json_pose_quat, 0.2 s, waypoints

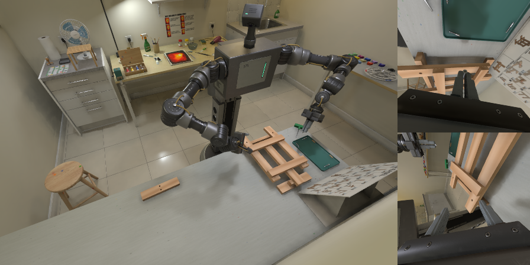R 408 -192 191, -28 77 -57, 50 -39 -77, 70. L 467 210 166, 27 -46 -84, 95 -2 31, 5. Base. Camera 921 -689 975, -64 26 -73, 40 92 -2
{"right": {"position": [0.408, -0.192, 0.191], "rotation": [0.461, -0.835, -0.301, 0.002], "gripper": 0.070}, "left": {"position": [0.467, 0.210, 0.166], "rotation": [0.274, 0.710, 0.646, -0.058], "gripper": 0.005}, "base": [0.000, 0.000, 0.000]}

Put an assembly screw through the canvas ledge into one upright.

{"right": {"position": [0.409, -0.192, 0.191], "rotation": [0.464, -0.833, -0.301, 0.001]}, "left": {"position": [0.449, 0.168, 0.167], "rotation": [0.305, 0.820, 0.483, -0.034], "gripper": 0.000}}
